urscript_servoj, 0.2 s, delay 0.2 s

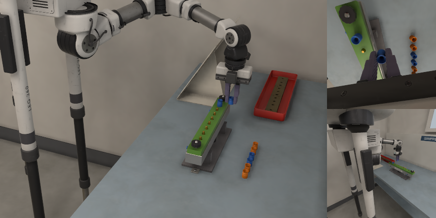R joints -69 103 96 103 80 81 59, 723 159 154, 2 1 -100, 100 -2 1, 17. Torso joints 686. Base. Camera 921 -1127 797, -29 83 -47, 94 34 3
servoj([-1.2065, 1.7900, 1.6699, 1.7916, 1.3955, 1.4223, 1.0308])
rq_move(216)
set_torso([0.686])
set_base([0.000, 0.000, 0.0000])

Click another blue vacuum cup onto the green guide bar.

servoj([-1.3137, 1.7866, 1.6809, 1.9445, 1.4176, 1.3900, 0.9870])
rq_move(255)
set_base([0.000, 0.000, -0.0001])
